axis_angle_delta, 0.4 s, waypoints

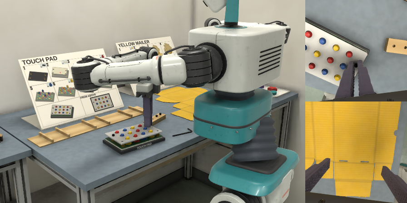R 331 -347 949, 0 0 -100, -97 23 0, 126. L 349 73 872, -1 0 -100, 38 -93 -1, 9. Base. Camera -446 1027 1354, 60 -74 -30, -78 -63 0

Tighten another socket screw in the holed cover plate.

right position: 0.0 0.0 0.0
left position: 0.0 0.0 0.0; rotation: -0.02 -0.01 -1.00 29.8; gripper: 0.0
base: 0.0 0.0 0.0
